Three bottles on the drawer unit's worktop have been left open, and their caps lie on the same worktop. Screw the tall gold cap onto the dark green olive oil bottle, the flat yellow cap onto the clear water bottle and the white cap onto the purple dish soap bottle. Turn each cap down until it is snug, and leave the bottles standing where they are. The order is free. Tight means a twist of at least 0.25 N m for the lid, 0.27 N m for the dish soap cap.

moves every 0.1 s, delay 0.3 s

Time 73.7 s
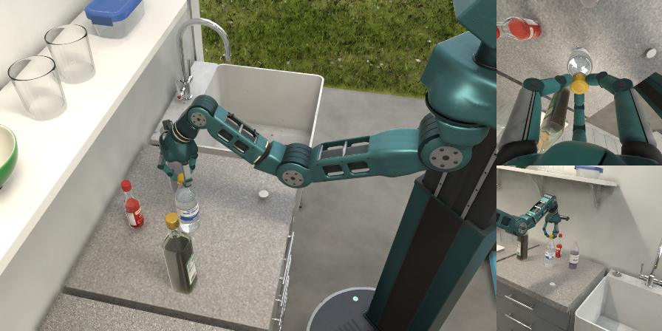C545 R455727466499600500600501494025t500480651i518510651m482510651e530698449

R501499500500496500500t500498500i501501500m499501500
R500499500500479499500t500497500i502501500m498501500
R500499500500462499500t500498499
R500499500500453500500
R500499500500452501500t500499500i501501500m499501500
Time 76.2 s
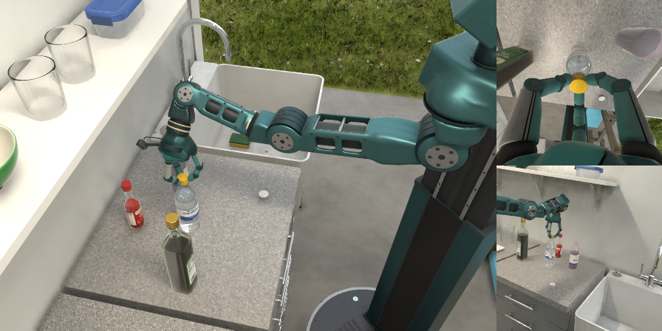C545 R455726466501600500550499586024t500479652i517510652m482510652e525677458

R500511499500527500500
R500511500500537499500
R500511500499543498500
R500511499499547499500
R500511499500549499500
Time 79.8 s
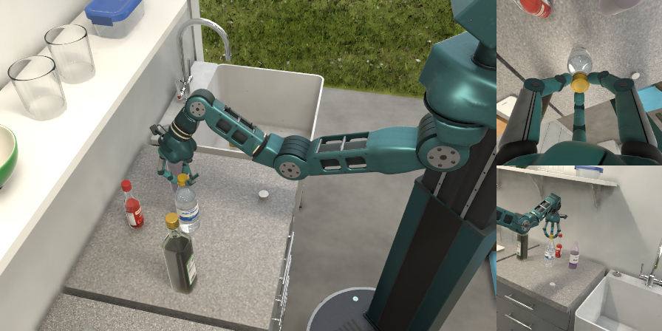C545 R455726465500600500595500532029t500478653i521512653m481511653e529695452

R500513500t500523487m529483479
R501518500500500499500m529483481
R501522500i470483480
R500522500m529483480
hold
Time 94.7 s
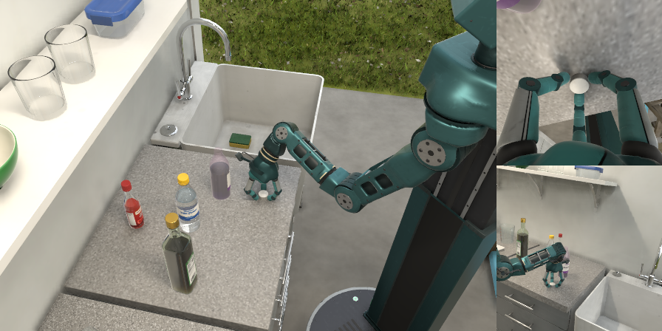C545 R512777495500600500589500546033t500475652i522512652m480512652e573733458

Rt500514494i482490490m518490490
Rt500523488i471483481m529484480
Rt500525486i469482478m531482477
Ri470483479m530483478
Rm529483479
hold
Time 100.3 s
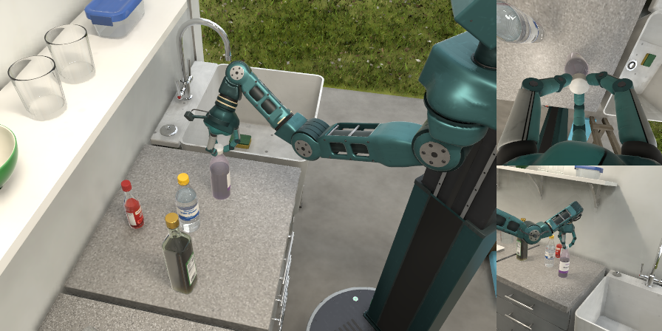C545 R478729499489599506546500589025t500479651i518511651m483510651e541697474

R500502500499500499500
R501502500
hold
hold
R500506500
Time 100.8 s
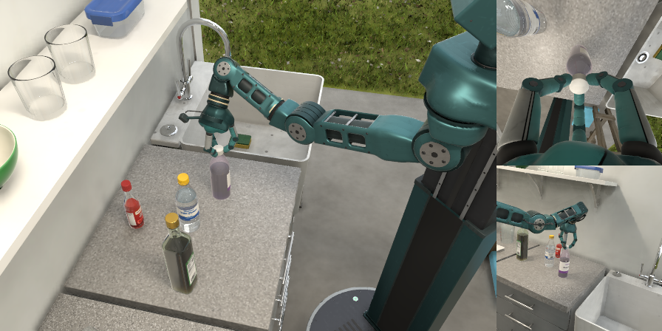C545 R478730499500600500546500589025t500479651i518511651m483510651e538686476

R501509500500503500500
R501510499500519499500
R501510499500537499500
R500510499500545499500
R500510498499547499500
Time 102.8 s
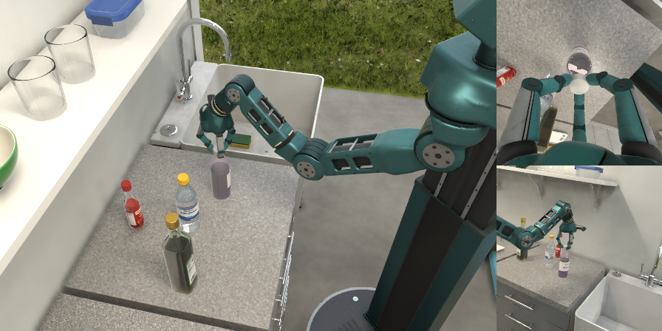C545 R478730498500600500596500470025t500478651i518510651m483510651e543708464

R500498499500496500500t500498500i501501499m499501499
R499498500500479500500m499501499
R499498501500461500500t500499500
R500498501500452500500
R500499501500450500500t500501499
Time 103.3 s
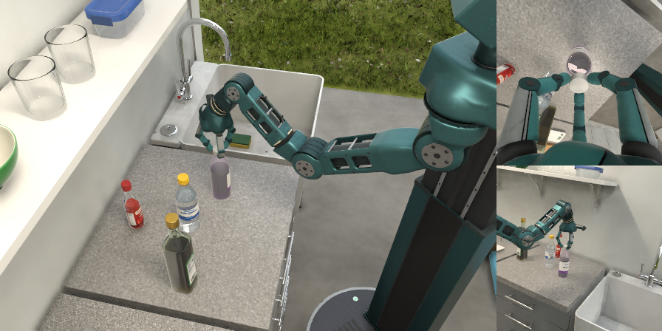C545 R478730498501600500597499477032t500475651i521512651m481511651e542707464

R500500501499450500500t500501500
R500500500499451500500
R499499500500451501500
R499500500500454501500
R500499500499471500500
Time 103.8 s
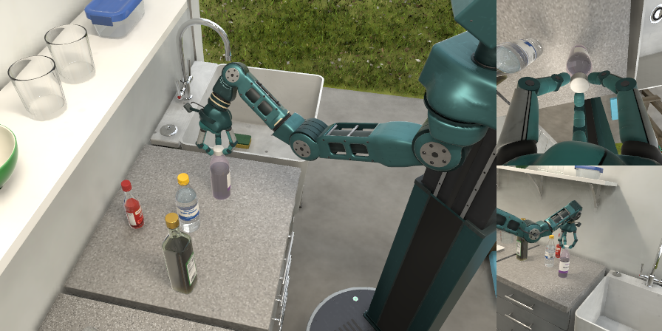C545 R478729499501600500579499562032t500475651i521512651m480512651e541698472

hold
R500500499500499500500
hold
Rm501500501
R500501500t500500501i500500501m497502501
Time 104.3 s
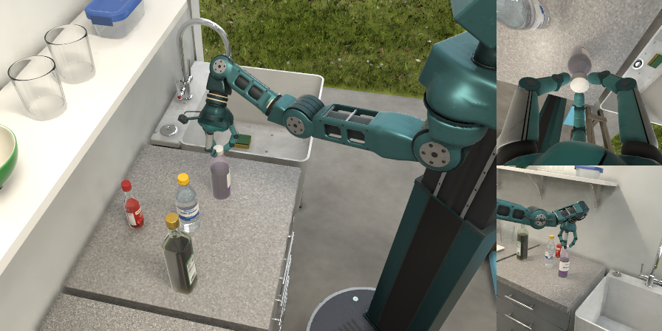C545 R477729498500600500536500593033t500475651i521512651m479512651e536682476

Rt500502501i498499501
R500502501
Rt500504500i496498500
Rt500504500i496498500
Rt500502500i499500500
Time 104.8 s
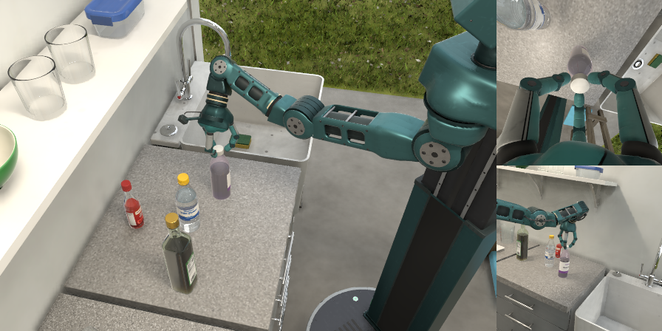C545 R477729498500600500536500593033t500476652i521512652m477513652e536682476

R501501500t500506497i491495495m509495496
R501506500t500512494i483490491m516491493
R501510500500503500500t500514493i481489489m518489491
R501510500500520499500t500516493i479488488m519489491
R501510500500538499500t500519490i475485484m523487487
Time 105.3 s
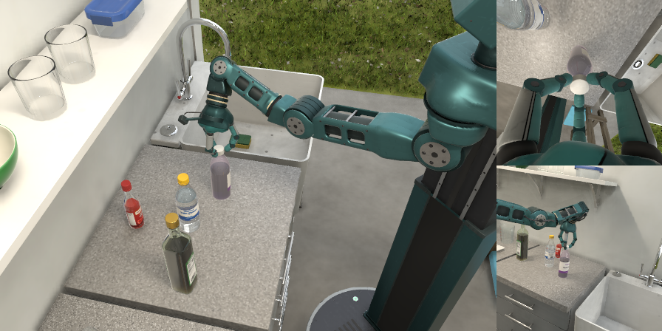C545 R477730499500600500536500593028t500479652i519511652m479512651e536682476

R501510500500547499500t500521489i472484482m525485485
R501510500499549499500t500523487i470483479m527484483
R501510499499550499500i470483480
R501509499499551499500
R501509499500551499500
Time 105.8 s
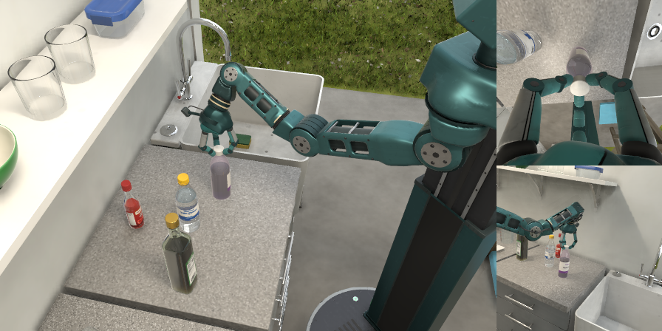C545 R477731499500600501580500560025t500480651i518510651m480511650e540695474

R500509498500548499500
R500509498500532500500
hold
hold
hold
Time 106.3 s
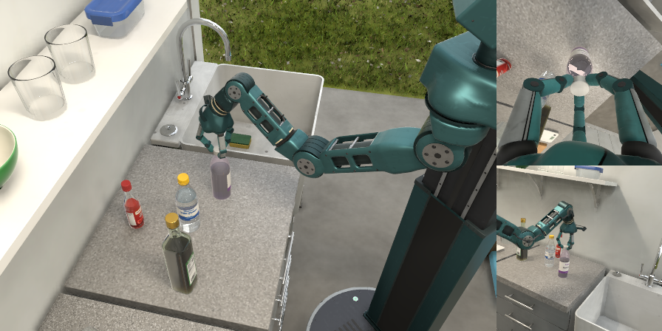C545 R477731499499600500597501476025t500481650i518510651m480511650e543707465

R500505498t500518491i476485485m522487488
R500502498t500507497i490494496m509495497
R499501499t500499500i500500501m500500501
R500500499t500499500i501500500m499500500
R500500499t500499500i501501500m499501500
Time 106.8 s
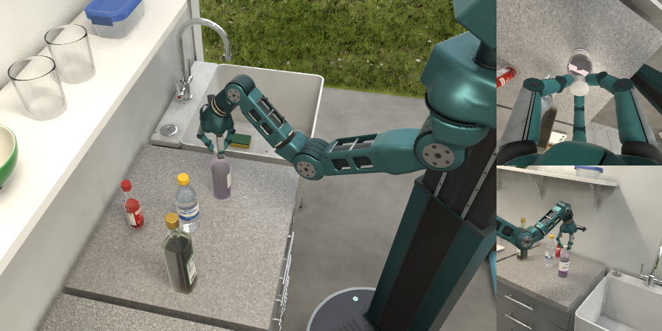C545 R478731499499600501596501471025t500480651i518510651m480511650e543708464

R500499499499497500500t500499499
R500498499500480499500i500500499m499500499
R500498500500461500500i500500499
R500498500500452500500
R500498501500450500500
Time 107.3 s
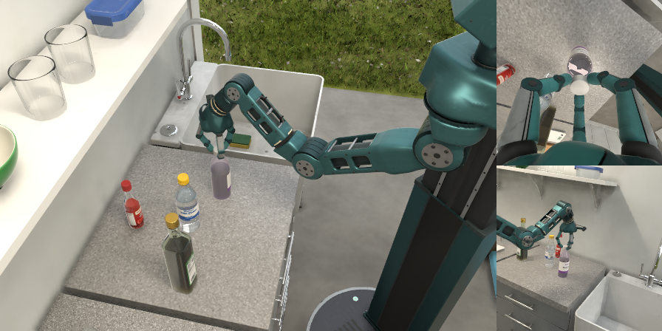C545 R478730498500600500597500476031t500477651i520512652m478513651e543707465

R500499500499450500500
R500500500499451500500m502499500
R500500500500451500500
R499500500500454501500t500501500m502499500
R500499499499471501500
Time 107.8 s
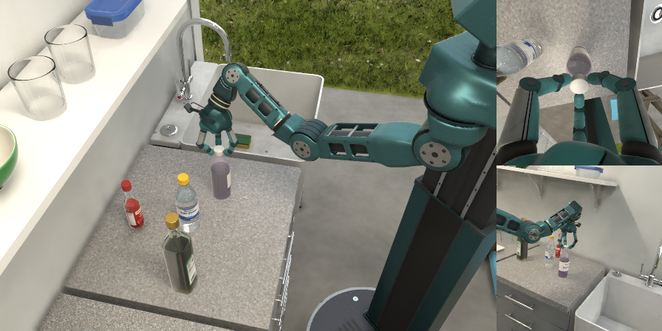C545 R478730499501600500579499561032t500477650i520512651m478513650e541698472

Rm502499500
R500500500
R500500500500500500500i498499500m502499500
Rm502499500
Rt500498502i502501501m497502502
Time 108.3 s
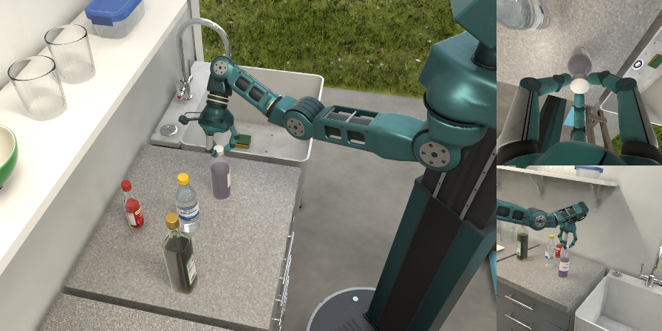C545 R478730498500600500536500593031t500477650i521512651m479512650e537683476

R500500501m496502502
Rt500506498i490494496m509495497
R501500501t500516493i477487489m522487489
Rt500525487i468482480m532482480
Rm529484481
R500501500
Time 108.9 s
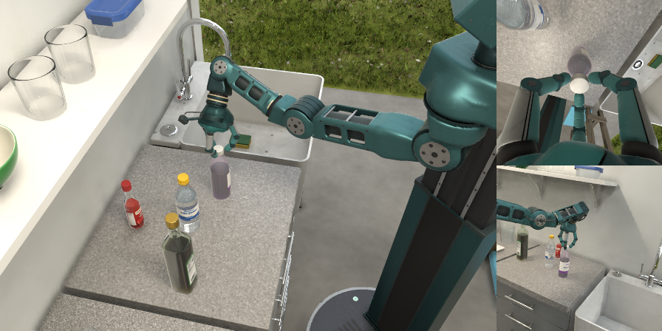C545 R477730499500600500536500593032t500477652i521512652m478513652e537682477

R500506500t500522488
R500510500500503500500
R501511500500519499500
R501512500500536499500
R500512500500545499500
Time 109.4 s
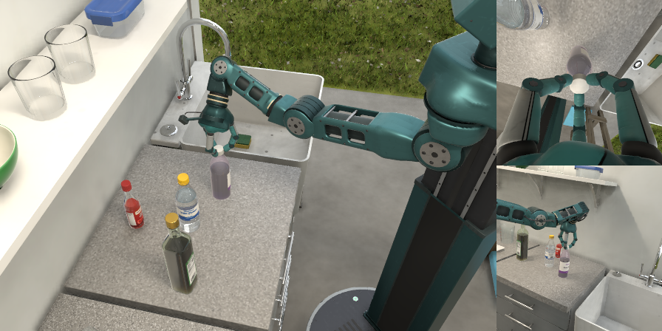C545 R477730499499600500536500593026t500479651i518511651m481511651e537682477

R500511500499549499500
R501511500499550499500
R501511500499551499500
R500511500499551499500
R500511500500549499500
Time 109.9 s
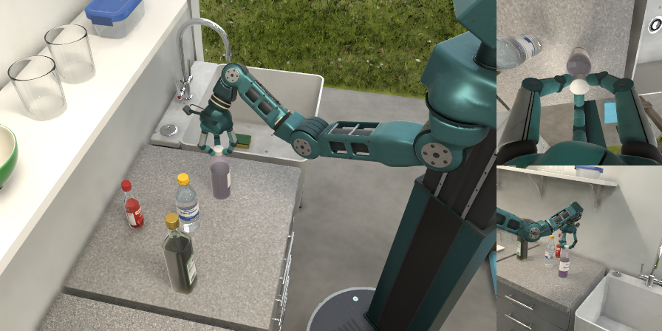C545 R478731499500600501584500554026t500479651i518511650m482511650e541698472

R500511499500533499500
R500510499500514499500
hold
hold
R501506500t500519491i475486485m524486486
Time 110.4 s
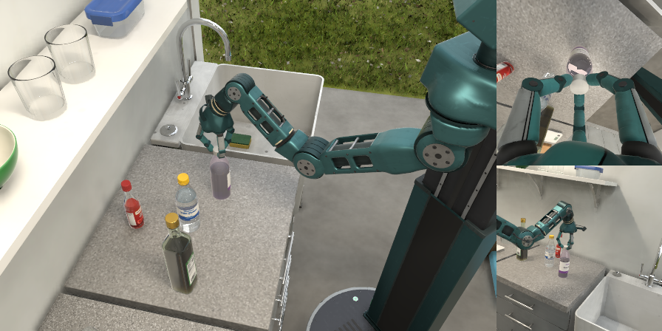C545 R478731499499600500596501474026t500479651i518511650m482511650e543707465

R501502500t500508496i489494495m511494495
R500501500t500499500i499500500m500500501
R500500500i501500500m499500500
Rt500499500i501501500m499501500
R500500499500497500500
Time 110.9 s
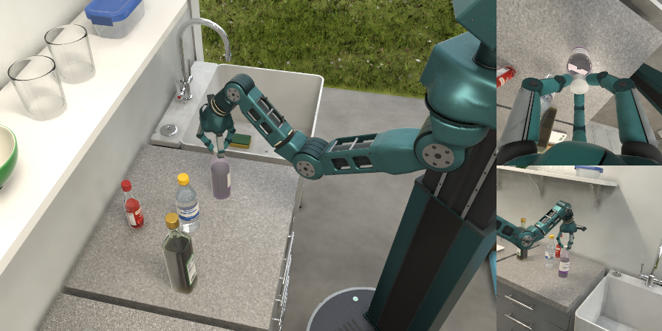C545 R478730499500600500596500471026t500479651i518511651m482511650e543707465

R500499499500479500500
R500499500500463500500
R500499501500472501500t500500499
hold
Rm501499499
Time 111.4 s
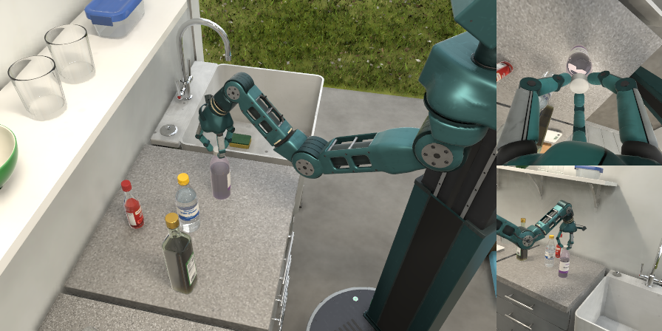C545 R478730499501600500599499484031t500476651i521512651m479512651e543706466

hold
Rt500498502i500500501m497502501
Rt500500502i498499501
R501499500t500501502m497502502
Rt500503501i497498501m498501501
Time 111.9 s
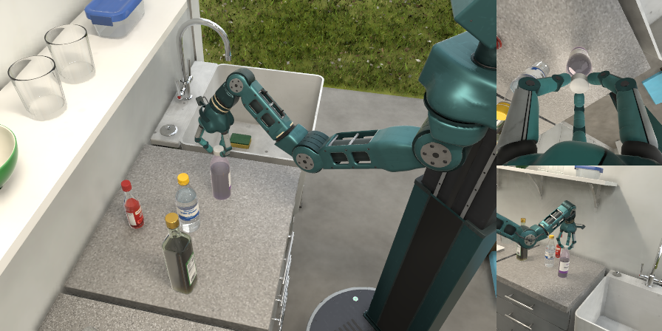C545 R478730499500600500600500508031t500476650i521512651m479512650e543705468

Rt500504500i496498500
R500501499t500503500i496498500
Rt500504498i495497497m505497498
Rt500512494i484491491m516491493
Rt500520489i475486483m525485486
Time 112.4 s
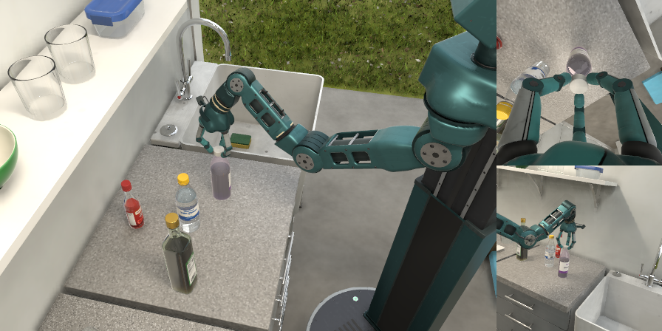C545 R478730499500600500600500508032t500477653i519511653m476514652e543705468

R500502500t500520490i476486485m523486487
R500504500t500517492i479488487m521488489
R501508500i480488488
R501513499t500519491i477487486m524486487
R501518498t500521489i474485483m527484484
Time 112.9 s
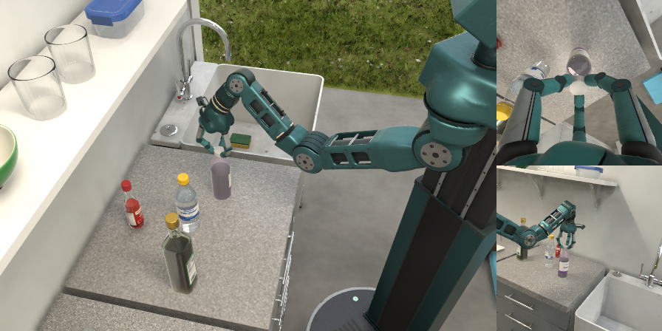C545 R478730499500600500600500508026t500480651i516509651m478513651e543705468

R501522498499499498500t500524487i471483479m529483482
R501522498
Ri472484480
Ri472484481
hold
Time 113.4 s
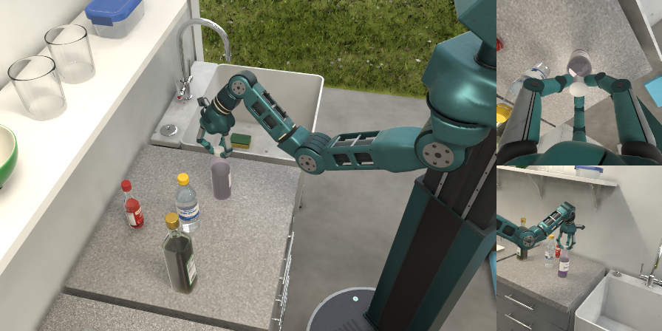C545 R478731499497600501600502509025t500480651i515509650m479512650e544706468

R501521497499501497500
R501521497499508497500
R501521497499516497500
R500521497499518497500
R500521497499518497500
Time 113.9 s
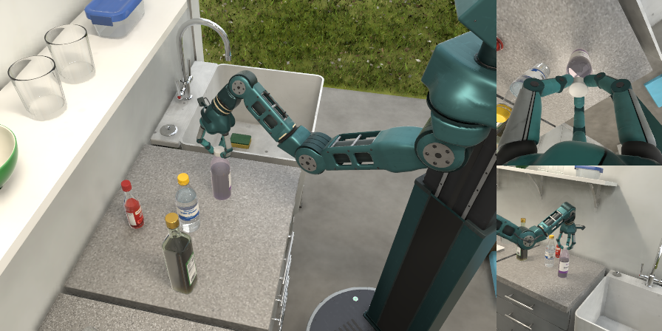C545 R478731499497600501600503508024t500481651i515509650m478512650e544706468

R500520498499516497500
R499520498499514497500
R498520499499509497500
hold
hold
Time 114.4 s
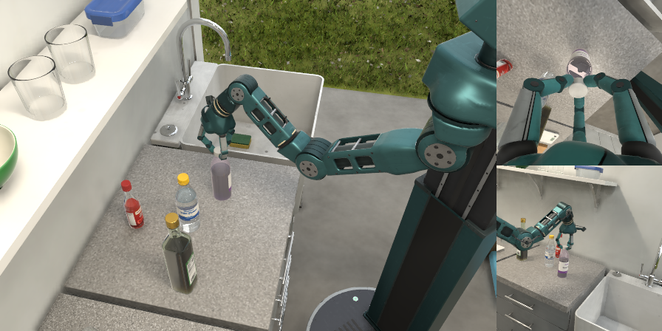C545 R478732499498600501598502478024t500481651i514508649m478513650e544708465

R499511500t500517492i479488488m523487489
R499503500t500506498i492496497m509495498
R498501500t500499500i499500500m500500501
R499501500i501500500m499500500
R501501499t500499499i501501499m499500499
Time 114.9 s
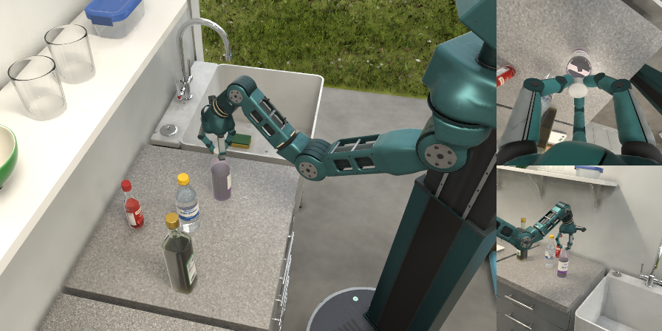C545 R478731499499600500596501471024t500481651i514508649m478513650e543708464

R501501499501500501500t500498499i501501499m499501499
R501501500503497506500t500493500i506503500m496502500
R501501499506494511500t500491501i510506501m493504501
R503501499508492513500i512507503m494504502
R504500499508492513500t500496501i507504502m497502501
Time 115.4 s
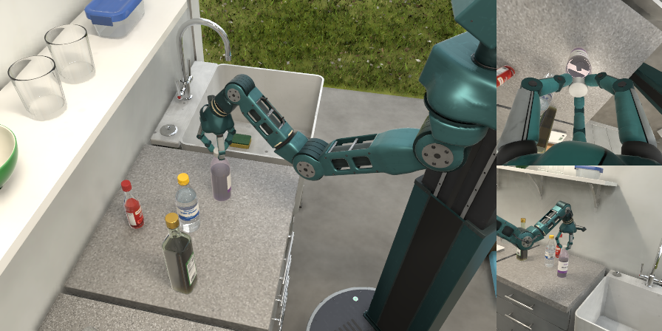C545 R478731498500600500596500471030t500478651i517510650m475514650e543708464

R503500499505495509500t500498501m500500501
Rm502499501
Rm503498501
hold
Rm502499500
